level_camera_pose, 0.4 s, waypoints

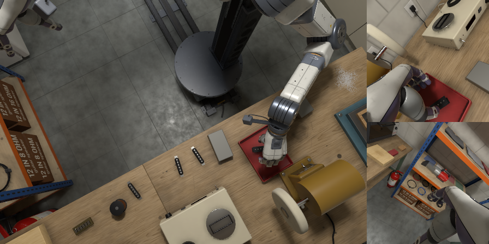R -330 545 267, 0 100 0, -87 0 -48, 96, tips 15 -12 123, 21 106 124, 4 106 125, -13 107 122, -28 104 102. L 287 942 37, 0 100 -1, -4 1 100, 49, tips 15 -14 125, 21 -79 126, 4 -78 126, -13 -79 121, -27 -80 109. Camera 1898, 1 99 15, 100 -1 0
R417636317500600500413500452096t500500500i500500500m500500500r500500500l500500500 L572736259500600499496501600049t500500500i500500500m500500500r500500500l500500500

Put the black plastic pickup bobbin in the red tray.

L562727257500600500496500600048t500499500l500499500
